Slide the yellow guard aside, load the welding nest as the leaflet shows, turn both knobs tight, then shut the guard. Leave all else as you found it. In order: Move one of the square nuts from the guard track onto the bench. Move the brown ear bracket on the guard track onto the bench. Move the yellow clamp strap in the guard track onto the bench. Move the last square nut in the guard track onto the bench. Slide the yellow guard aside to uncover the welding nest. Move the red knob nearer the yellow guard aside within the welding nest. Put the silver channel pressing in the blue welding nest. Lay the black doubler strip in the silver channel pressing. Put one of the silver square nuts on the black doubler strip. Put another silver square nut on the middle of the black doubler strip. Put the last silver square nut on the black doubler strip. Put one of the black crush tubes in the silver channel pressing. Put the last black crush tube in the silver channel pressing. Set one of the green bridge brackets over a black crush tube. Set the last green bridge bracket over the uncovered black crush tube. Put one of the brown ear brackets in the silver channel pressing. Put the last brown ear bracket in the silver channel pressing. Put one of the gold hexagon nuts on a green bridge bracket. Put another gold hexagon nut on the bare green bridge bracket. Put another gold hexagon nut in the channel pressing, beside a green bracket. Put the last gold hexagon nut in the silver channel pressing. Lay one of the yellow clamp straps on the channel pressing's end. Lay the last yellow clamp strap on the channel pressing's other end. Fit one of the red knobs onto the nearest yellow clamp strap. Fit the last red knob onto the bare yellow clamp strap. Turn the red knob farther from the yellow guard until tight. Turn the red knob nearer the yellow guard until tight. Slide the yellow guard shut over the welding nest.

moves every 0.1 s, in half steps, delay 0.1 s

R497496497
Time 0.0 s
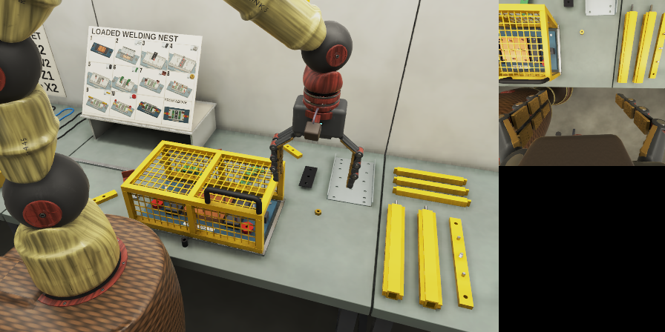C537 R530626407499600500596501473132e446500385

hold
Re500506500
Re496512499
R497496500e491520498
R497494500e488524498
Re487528497
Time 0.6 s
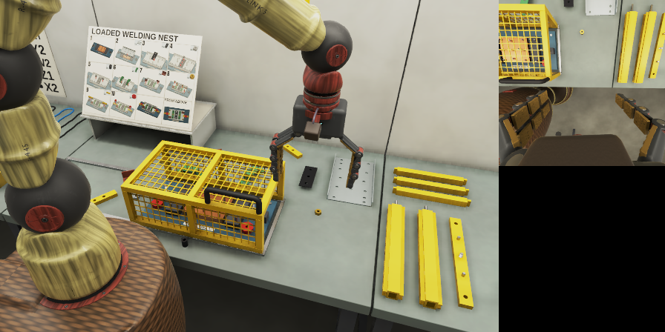C537 R530626408499600500596500473132e444503384

Re487532497
Re487534497
Re487534497
Re487532497
Re490532497
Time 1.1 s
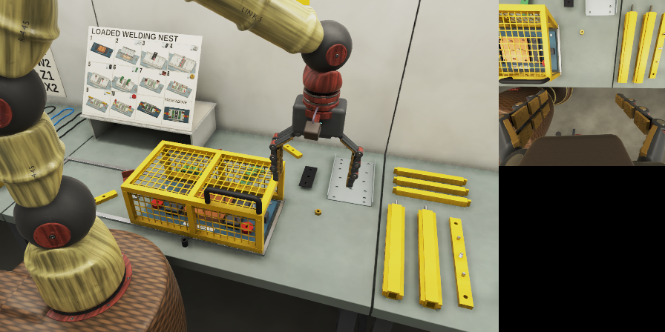C537 R530626408499600500596500473132e440510383

Re490532497
R497498497e491532498
Re491532498
Re491532498
Re494526498
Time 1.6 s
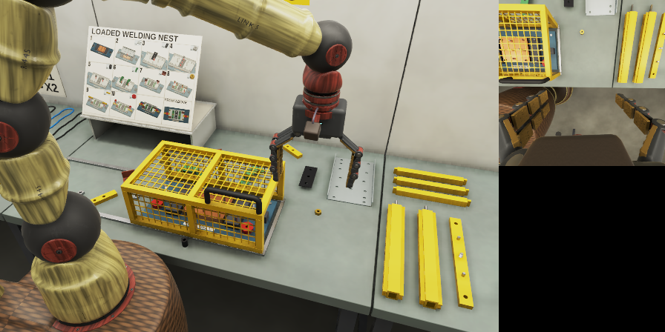C537 R530626408499600500596500473132e437517382

Re497516500
hold
hold
hold
R470504514500510500460
R439510533500520500460
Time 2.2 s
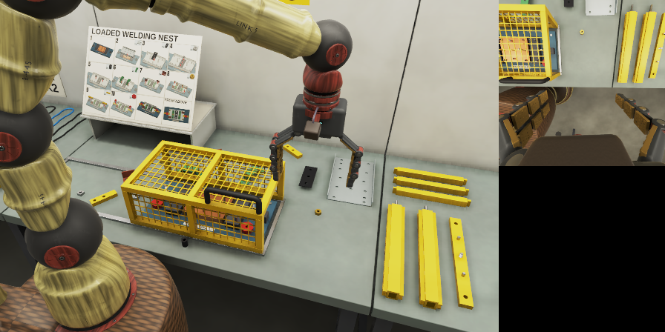C537 R530626408499600500596501473132e436521382

R405516551500528500460
R388518563501534498500
R380520569502538501500
R380520569502538501500
R381522568503538503460
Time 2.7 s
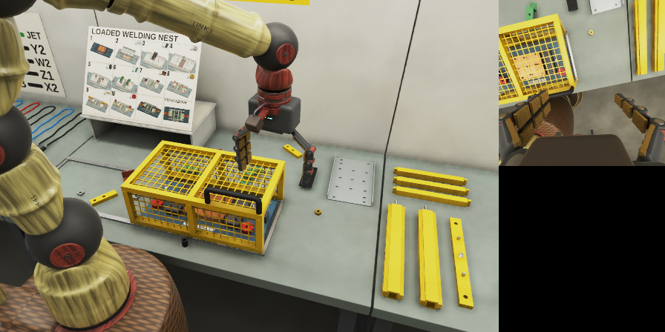C537 R505631422501600499585499447123e419520379

R378522568503538503460
R378520568503540503460
R378520568503540503460
R380522569505538504460
R379524571503538505460
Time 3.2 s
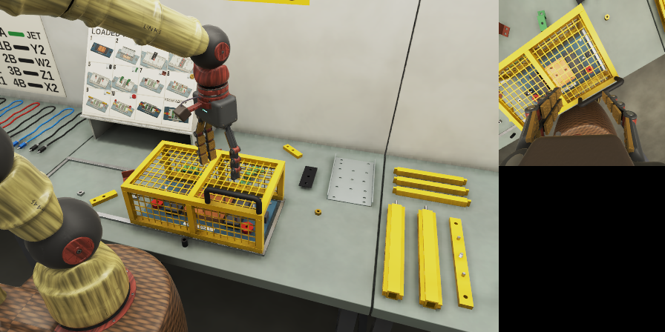C537 R478636438502600499564498423083e411520373

R380524569503540505460
R380524569503540503463
R380526569503538503500
R380526569505538504500
R380528569503540505500
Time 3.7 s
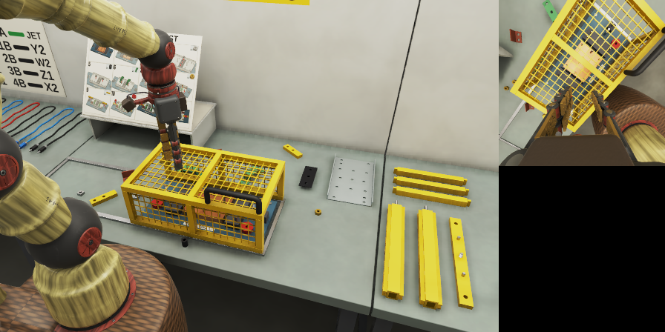C537 R448643456502600499535498406037e413521373

R381526568503540505500
R385528566502538504500
R394532562503534503500
R419554547503526503500
R449578527503518505500
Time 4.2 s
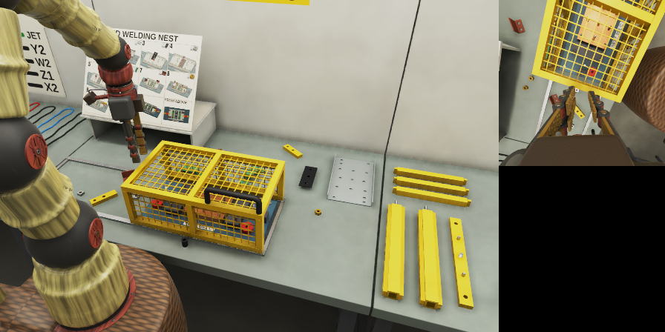C537 R419651473502600499503499400027e415522387

R476606514503510505500
R489622507
R497616503
R499590502502502501500
R501548498
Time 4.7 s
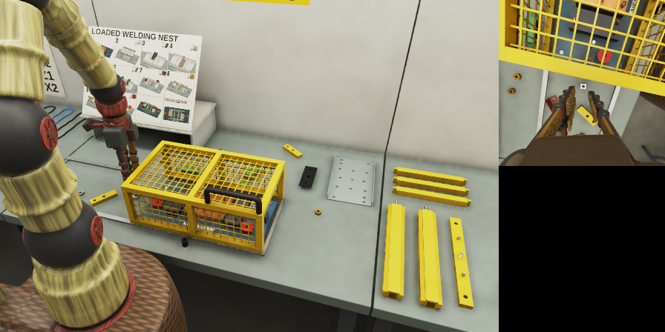C537 R411676477501600499494499400027e413529408

R503516497
hold
hold
R501498498
hold
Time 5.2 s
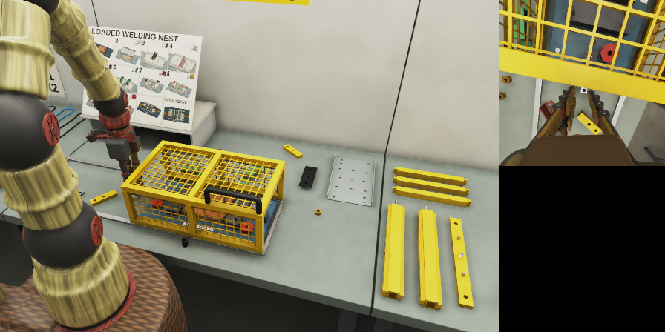C537 R411683477500600500493500400027e413531413

hold
R503496497
hold
hold
R501496498
hold
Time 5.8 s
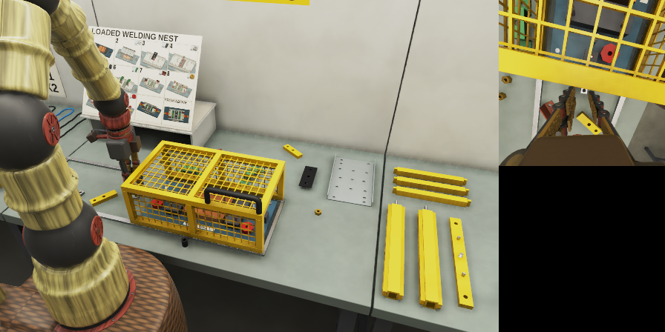C537 R412683477500600500493500400027e413531413

hold
R505510491502512501500
R509522486502522501500
R509532486500520500500
R505532494500512500500
R501522496
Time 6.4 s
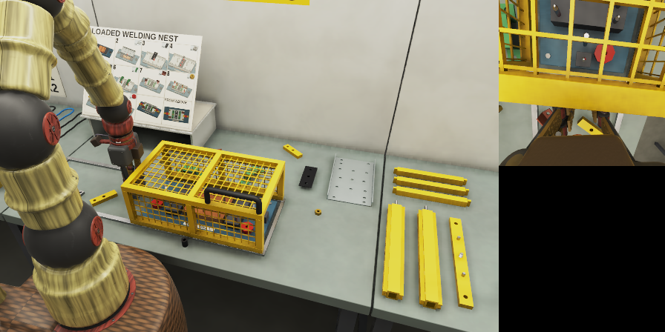C537 R413689475500600500481500402027e414533416

hold
R500498497500500500490
R501498498500500500481
hold
hold
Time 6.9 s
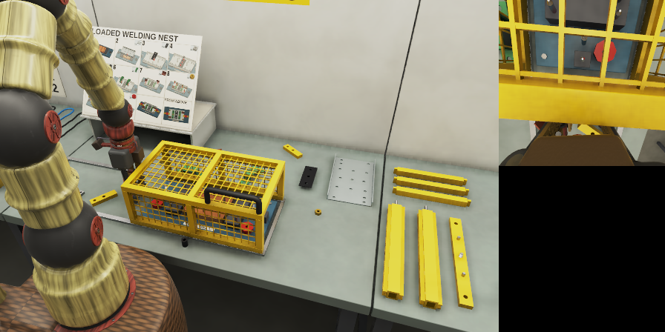C537 R413690475500600500480500402028e414534417

hold
hold
hold
hold
hold
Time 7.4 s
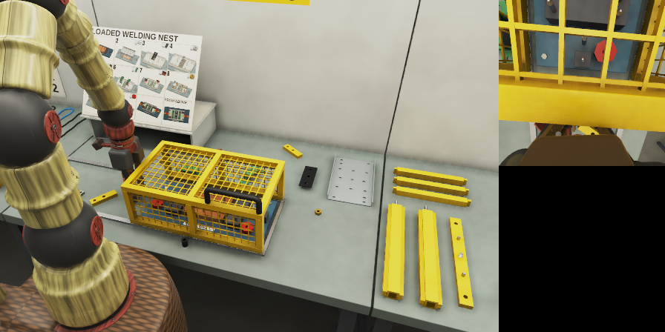C537 R413690475500600500480500402015e414534417

hold
hold
hold
R500466497
R500432497
R501392498
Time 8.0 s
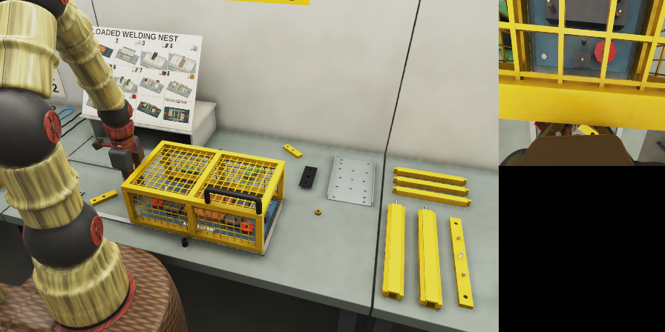C537 R413686476500600500480500402015e414531412

R503374497
R504366498
R507374501
R522402511
R545434524
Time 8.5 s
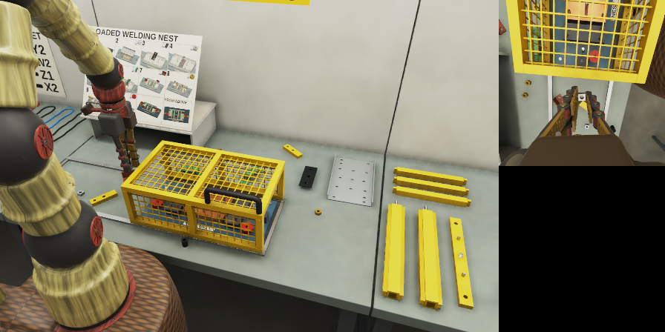C537 R413659475500600501480501402015e414523394

R579470542
R605488559
R618496564
R621496564
R621498564
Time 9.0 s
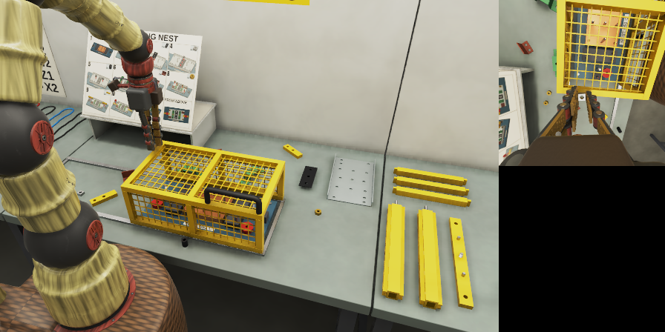C537 R436651489498600499480499402015e421525405

R619502563
R609522560
R597546552
R585576545
R578594541
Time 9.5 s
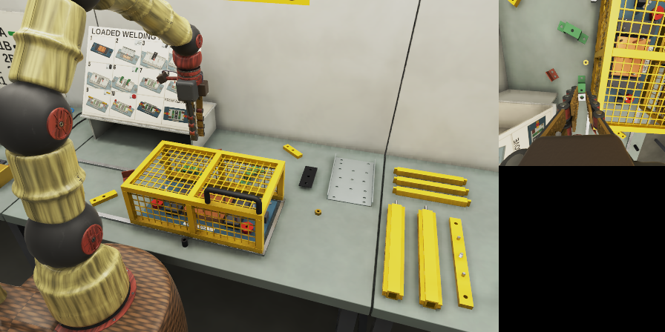C537 R462657504499600499480499402015e433533423

R570600538
R564594535
R554578529
R542566522
R531550516
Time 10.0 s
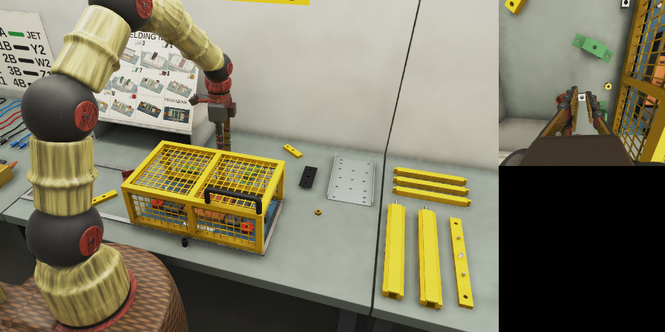C537 R479680513499600499480499402015e444547439

R521542509
R511534506
R504528501
R500514500
hold
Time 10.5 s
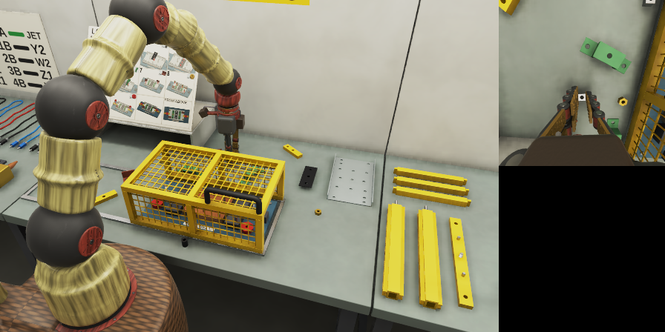C537 R483690515500600500480500402015e447552443

R498498499
hold
hold
R500498497500500500510
R500498497500500500508
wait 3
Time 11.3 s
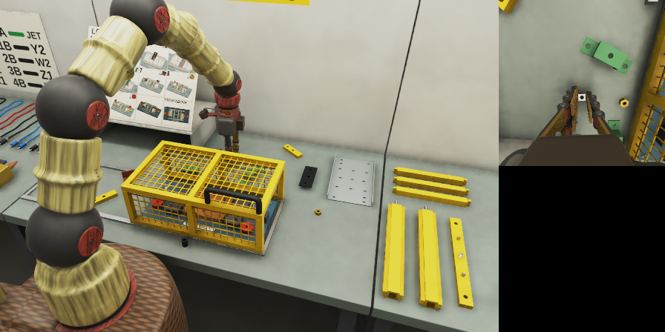C537 R483690515500600500480500402016e447552443

hold
hold
hold
R498484499
R498456499
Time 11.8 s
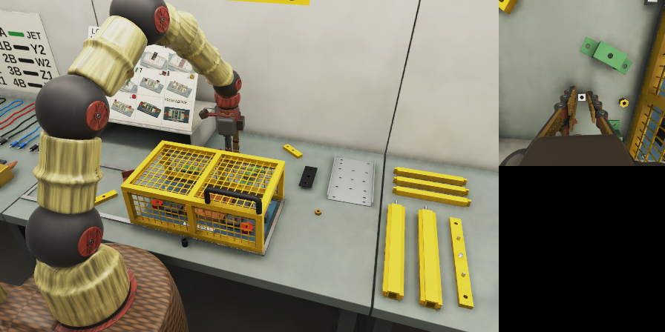C537 R483690515500600500480500402023e447552443

R486422498501498498493
R464400491500494500500
R439394486500490500500
R425394484500486500500
R416400485499484502500
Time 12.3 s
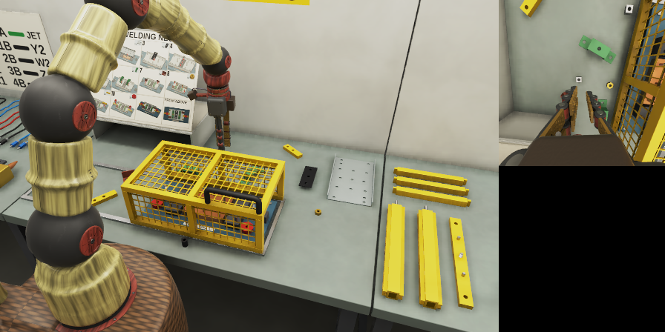C537 R474670514500600501485501401016e441542435

R412408484499484502500
R403428482499484502500
R390452479499482502500
R379474477499480502500
R371488476499478502500
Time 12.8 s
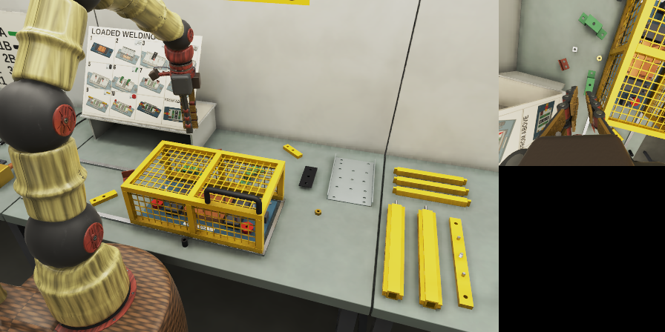C537 R450652510501600501500501400016e427531421

R374498476499478502500
R381510477497478503500
R394534480497480503500
R405564483499484502500
R413590482499486502500
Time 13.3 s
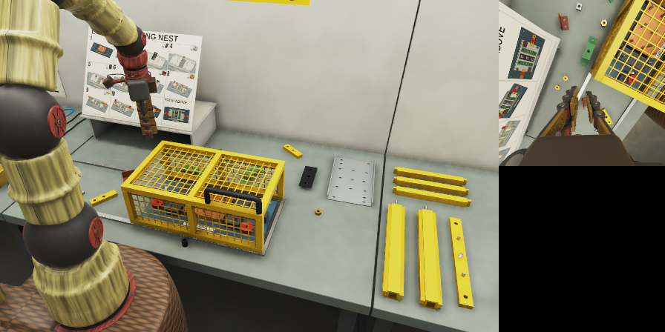C537 R420655505501600500518500402016e417529416

R418600483500484503500
R426590485500486503500
R439574486500490503500
R459548490502494501500
R482522493
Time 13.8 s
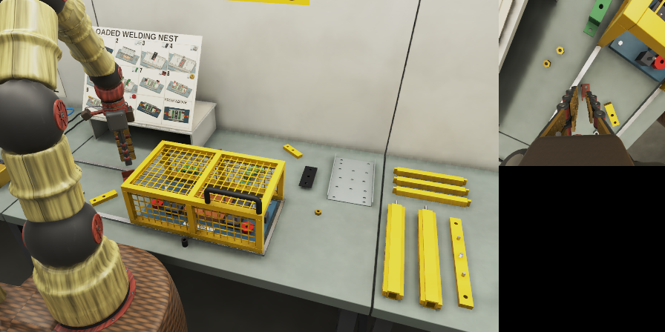C537 R402677502501600499528499404016e410535425

hold
hold
hold
R503518497500498503500
R503538497499496502500
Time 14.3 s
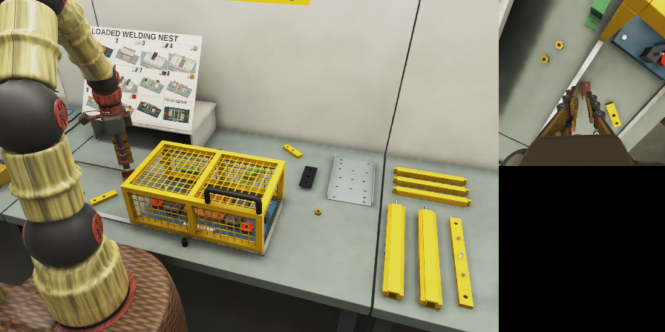C537 R401679501500600500529500404016e409536427

R504546495
R502532501
R501516498
hold
hold
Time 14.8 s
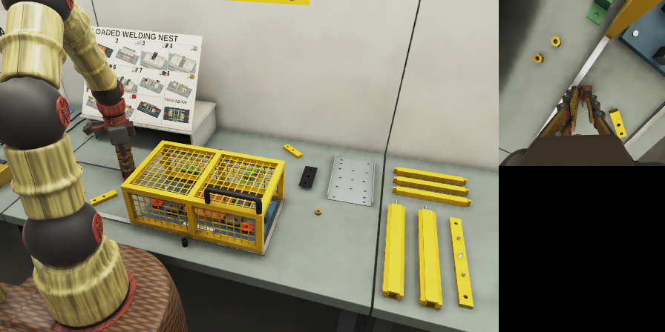C537 R401687501500600499531499405016e409540432

R501496496502500501484
hold
hold
hold
hold
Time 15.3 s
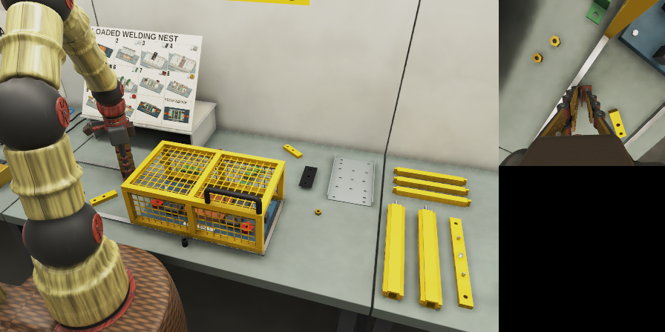C537 R401687501499600500531500405016e409540432

hold
hold
hold
hold
hold
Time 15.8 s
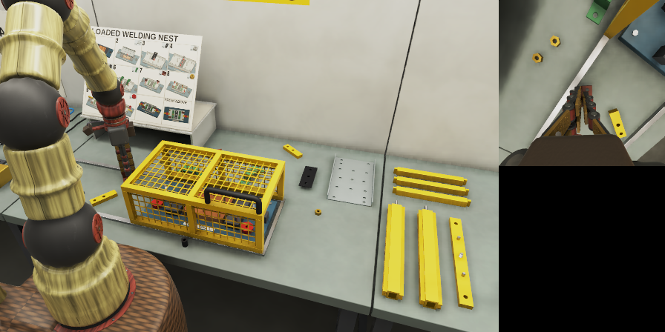C537 R401687501499600500531500405002e409540432

hold
hold
hold
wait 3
R504466498
R510434498500498500500
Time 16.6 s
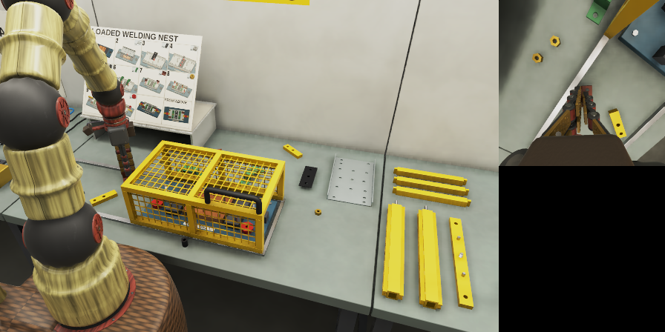C537 R401687501499600500531500405002e409540432

R528398500500496500500
R546386502500494500500
R560378506500494500500
R565380507498494499500
R567388507498494499500
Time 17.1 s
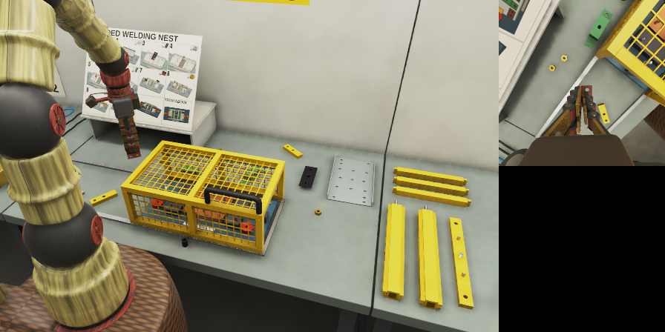C537 R410662502499600501535501406002e413531419

R572404508498492499500
R589436509498490499500
R608466511500488497500
R625492513500486497500
R626502514500486497500
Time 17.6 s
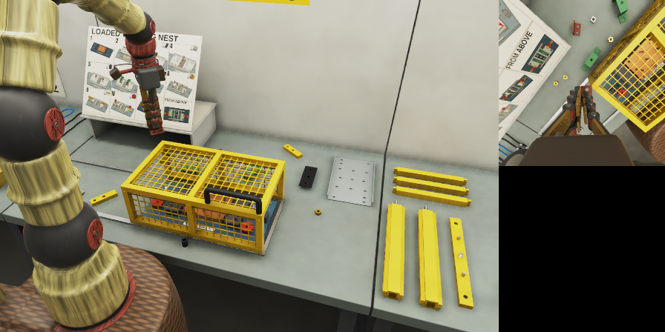C537 R432645505499600500542500409002e419527412

R612524510500488497500
R592550509501490498500
R576582506501492498500
R567600507501492498500
R561608504500494497500
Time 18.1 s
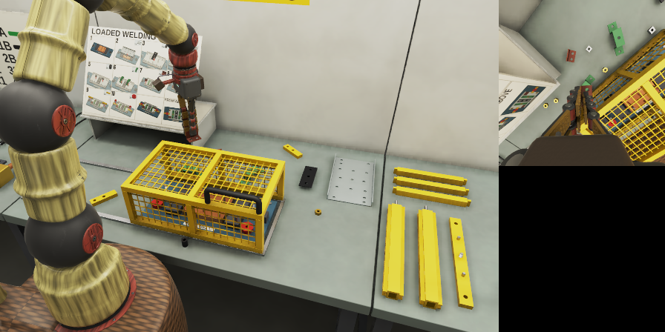C537 R456657508499600500550500414002e429531421

R556602505501494498500
R544586503
R534570500501496498500
R523556498
R514546499501498498500
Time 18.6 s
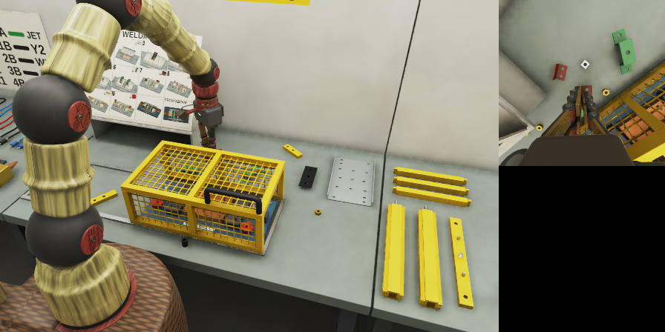C537 R468681509499600499554500416002e439543435

R504536501
R501528498
R498516499
hold
hold
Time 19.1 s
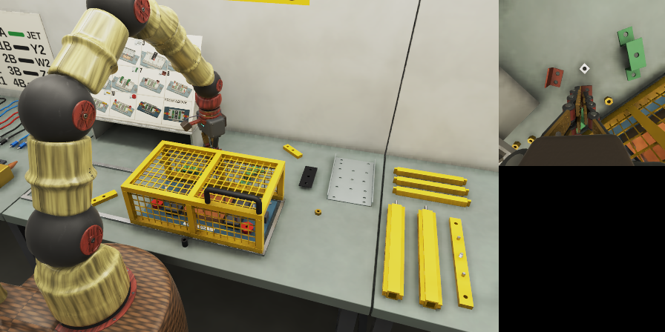C537 R469687509500600500555500416002e440546438

R500500497500500500510
R500500497500500500508
hold
hold
hold
R500496497
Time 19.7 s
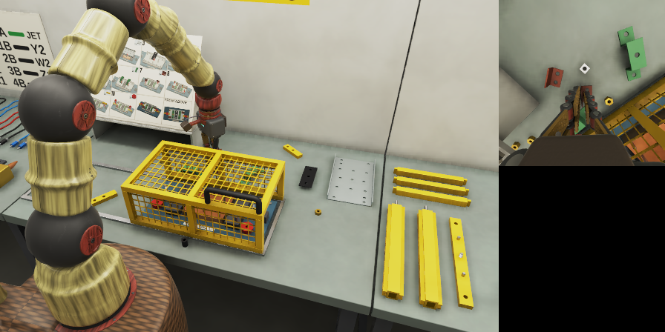C537 R469688509500600500555500416014e440547438

R500490497
R500466497
R497436497500500500520
R484404492
R469384484500498500500
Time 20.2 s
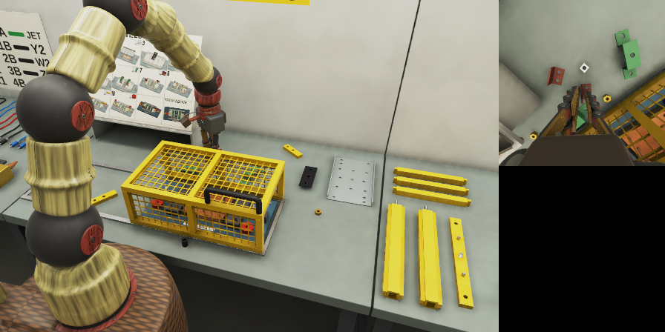C537 R469680509500600500555500416014e437541433

R457374480
R450380476
R444398474
R436420470499498502500
R417450462
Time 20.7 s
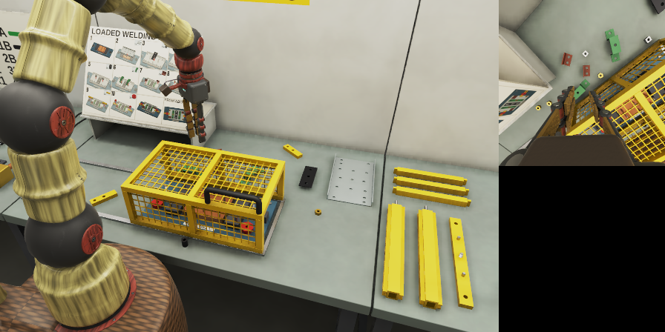C537 R457652504500600500555500417034e427529416

R398476454499498502500
R383492447499496502500
R380496444
R380500444499496502500
R383506447
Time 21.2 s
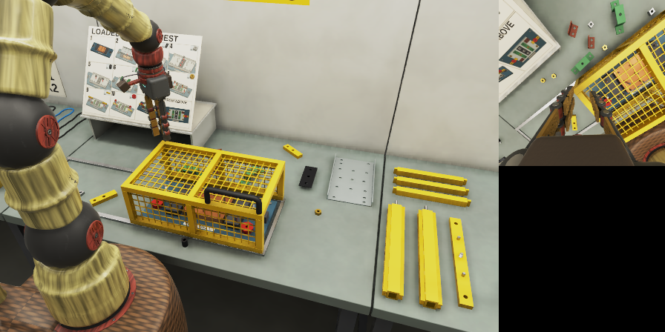C537 R430648492501600501557500418034e417524401

R395528451
R408554457499498504500
R417580462
R420592465500498503500
R420598462500498503500
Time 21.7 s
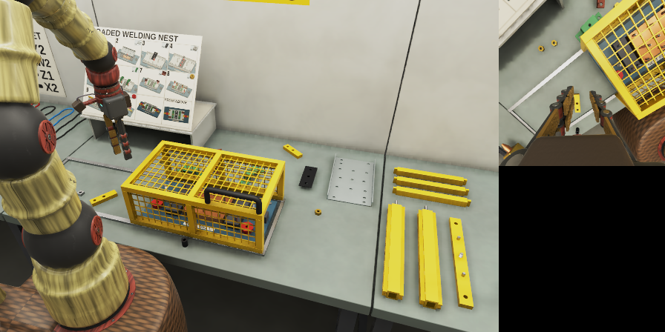C537 R407657482501600500559500419034e413524399

R421596463500496503500
R436584468
R454566477
R476536488
hold
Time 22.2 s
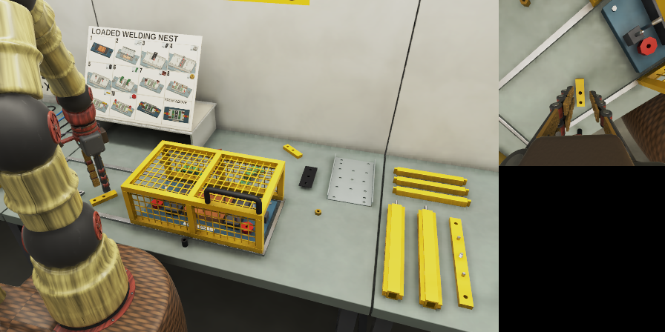C537 R390680475501600500560499420034e406530409

hold
hold
hold
hold
R501498498
R501498498
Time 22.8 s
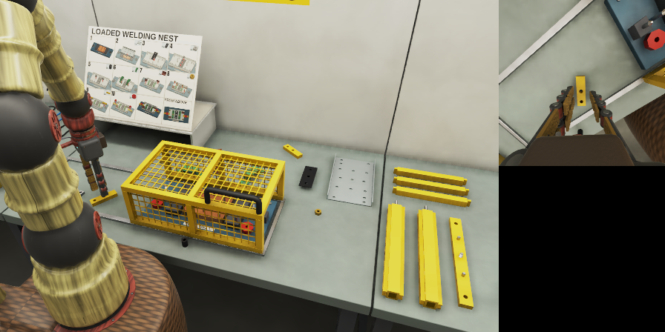C537 R389682474500600500560500420034e406531410

hold
R501498498
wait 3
R501516498
R500534500
R500540500
R500528500
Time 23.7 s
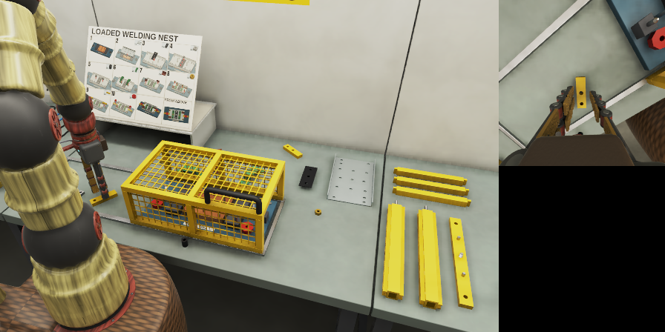C537 R389686475500600500560500420034e404534415

R501512496
hold
hold
R501498498500500500479
hold
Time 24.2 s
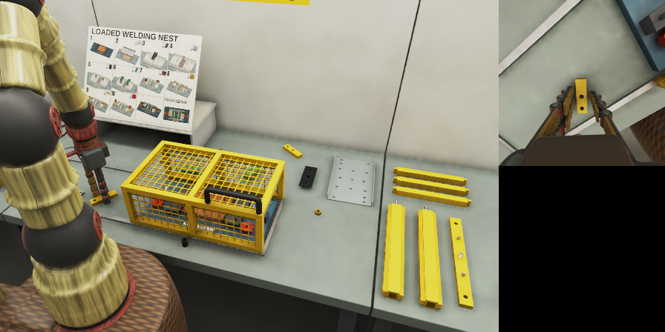C537 R389689474500600500560500420034e404534416

hold
hold
hold
hold
hold
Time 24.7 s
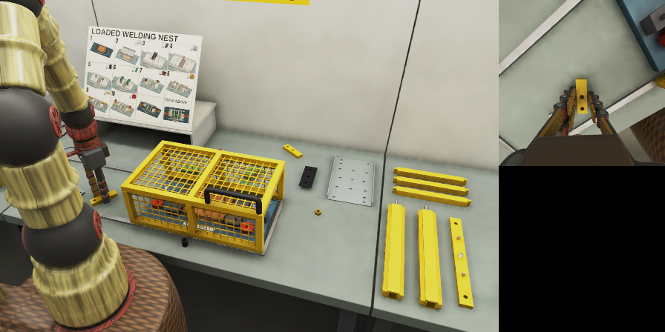C537 R388690475500600500560500420022e404534417

hold
hold
hold
hold
hold
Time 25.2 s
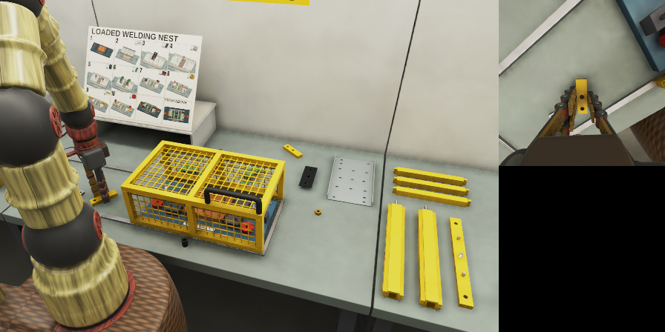C537 R388690475500600500560500420022e404534417

R512466495
R525430492
R544394487
R561380480
R571372481
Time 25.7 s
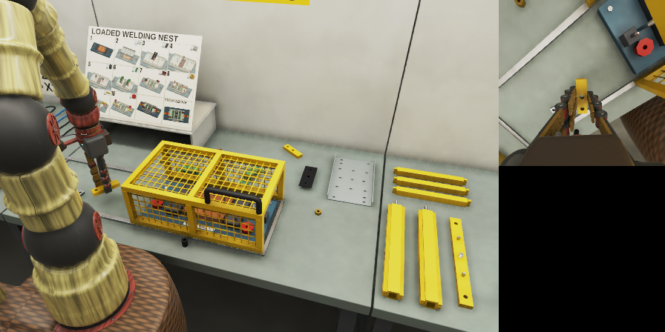C537 R394676473499600500560501420021e408529407

R573376480
R579398480
R589426475
R611460470
R630482465
